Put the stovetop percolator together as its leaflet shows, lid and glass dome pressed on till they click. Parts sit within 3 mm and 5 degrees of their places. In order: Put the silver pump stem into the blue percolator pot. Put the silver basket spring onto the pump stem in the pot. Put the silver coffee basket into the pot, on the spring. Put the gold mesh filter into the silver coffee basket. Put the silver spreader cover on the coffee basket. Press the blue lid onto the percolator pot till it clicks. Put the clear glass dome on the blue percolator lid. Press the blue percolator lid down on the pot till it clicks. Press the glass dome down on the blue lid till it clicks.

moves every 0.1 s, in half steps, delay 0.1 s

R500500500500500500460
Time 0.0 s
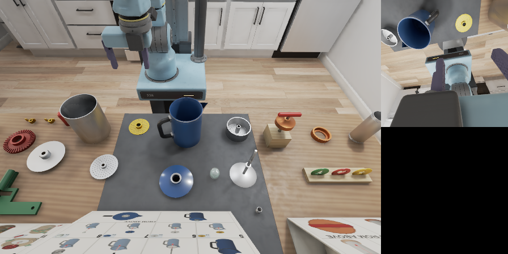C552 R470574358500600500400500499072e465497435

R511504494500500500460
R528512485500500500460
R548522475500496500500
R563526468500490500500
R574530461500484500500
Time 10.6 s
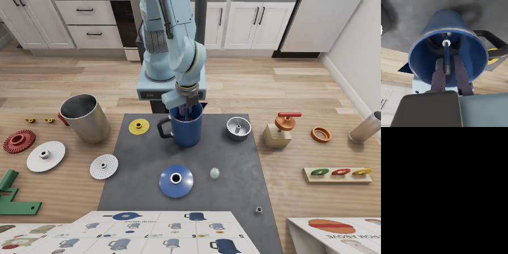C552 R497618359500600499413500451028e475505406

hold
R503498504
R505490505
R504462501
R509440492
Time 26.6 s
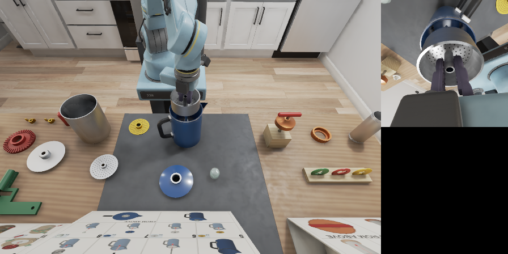C552 R498605357500600500408500538015e477501416

R503508504
R500510502
R500512502
R500510500
R502508500
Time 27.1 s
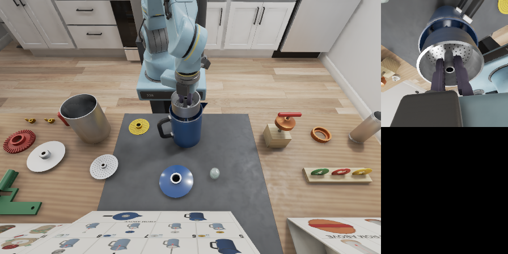C552 R498607358500600500408500538015e477502415

R502508500
R502506502
hold
R500500500
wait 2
R500518500
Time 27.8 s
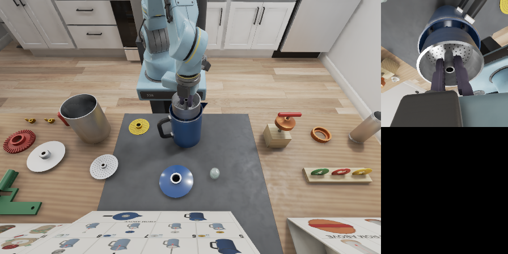C552 R498609358500600500408500538015e478502414

R500538498
R501552496
R500554498
R500544500
R498528500
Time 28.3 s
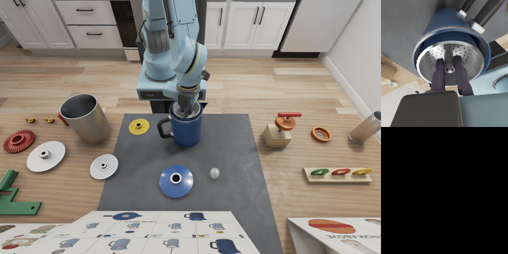C552 R498619357500600500408500538015e481505407

R498512500
hold
hold
R500500500500500500517
hold
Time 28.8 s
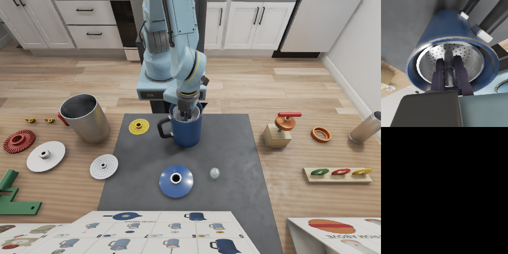C552 R498623357500600500408500538015e482507404

hold
hold
hold
R502496500
R502488500
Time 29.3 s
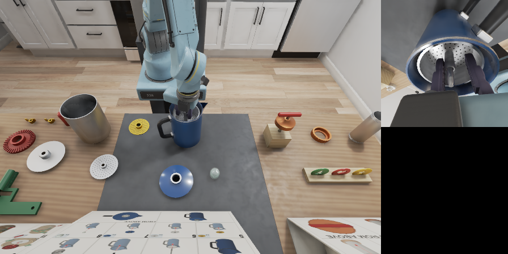C552 R498622357500600500408500538033e482507404

R502466500
R500442502
R498418500
R498406498
R499396496
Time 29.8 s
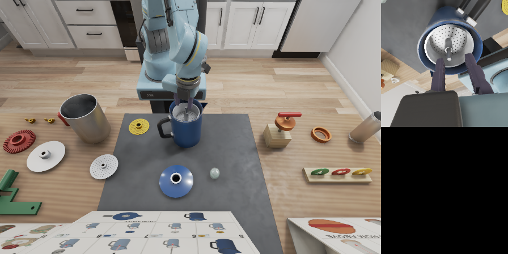C552 R498605357500600500408500538033e477501416

R496394499
R482402501
R464410504
R439428511
R418452519
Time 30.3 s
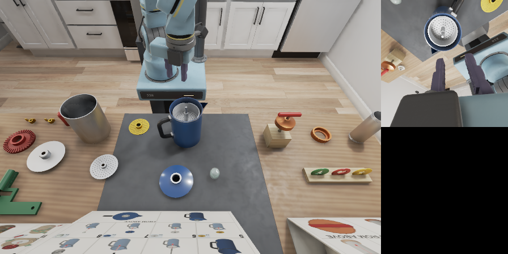C552 R492581358500600500408500538032e471498428

R402476521500500502500
R396490522
R397502524
R397512524
R406536523
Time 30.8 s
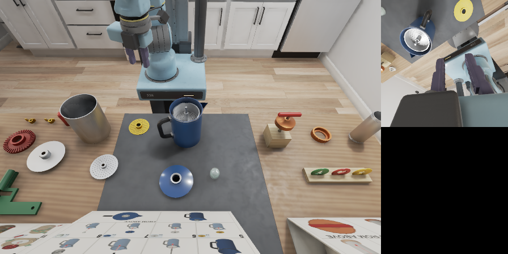C552 R465577364500600500408500538033e464496439

R424560517
R449582513
R473596509
R492606501
R501606496
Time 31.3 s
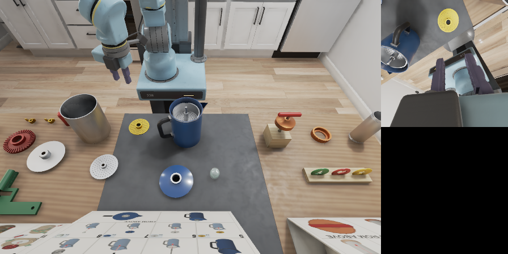C552 R450600368500600500407500538033e463497430

R502606498
R500602502
R499604504
R500606500
R500598498
